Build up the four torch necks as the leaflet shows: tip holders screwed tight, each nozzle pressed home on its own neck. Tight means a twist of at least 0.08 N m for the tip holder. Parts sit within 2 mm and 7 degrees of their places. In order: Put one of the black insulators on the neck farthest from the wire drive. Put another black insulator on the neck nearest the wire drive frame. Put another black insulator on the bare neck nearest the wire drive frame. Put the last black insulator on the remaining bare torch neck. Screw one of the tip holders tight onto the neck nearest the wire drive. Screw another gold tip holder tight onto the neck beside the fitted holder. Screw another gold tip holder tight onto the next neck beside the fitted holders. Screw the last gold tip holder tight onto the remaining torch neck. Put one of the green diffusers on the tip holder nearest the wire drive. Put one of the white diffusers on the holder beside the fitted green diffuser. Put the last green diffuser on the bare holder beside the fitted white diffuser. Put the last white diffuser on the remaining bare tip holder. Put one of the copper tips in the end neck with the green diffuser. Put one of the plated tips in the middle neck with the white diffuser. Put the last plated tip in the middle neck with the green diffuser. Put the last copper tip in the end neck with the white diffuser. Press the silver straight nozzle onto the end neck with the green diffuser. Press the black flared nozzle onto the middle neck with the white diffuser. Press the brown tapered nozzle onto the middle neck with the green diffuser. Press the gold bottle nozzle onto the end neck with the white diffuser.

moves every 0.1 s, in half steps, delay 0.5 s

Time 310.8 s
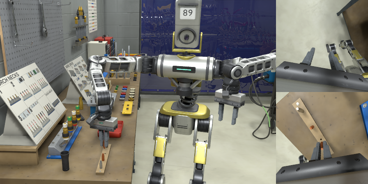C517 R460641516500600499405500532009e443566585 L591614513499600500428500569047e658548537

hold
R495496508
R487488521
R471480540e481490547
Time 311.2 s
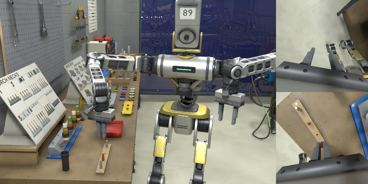C517 R458637520500600500405500532009e441565588 L591614513499600500428500569047e658548537

R458470559e476488567
R449462573e475490583
R447460581
R447460583
R447460583
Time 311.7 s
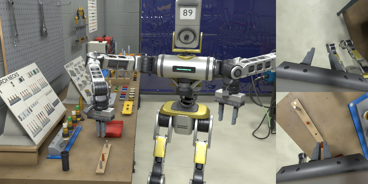C517 R456635523500600500405500532009e439564593 L591614513499600500428500569047e658548537

R445460581
R445460581
R445458583
R445458583
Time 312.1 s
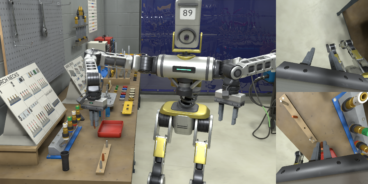C517 R445627538500600499405500532009e434564612 L591614513499600500428500569047e658549537

R445460583
R447462581
R458480567
R471508542
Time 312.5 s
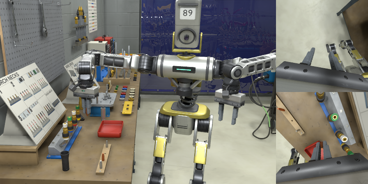C517 R433619556500600499405500532009e433569630 L591614513499600500428500569047e658549537

R485522519
R494518504
R500508500
R500504498
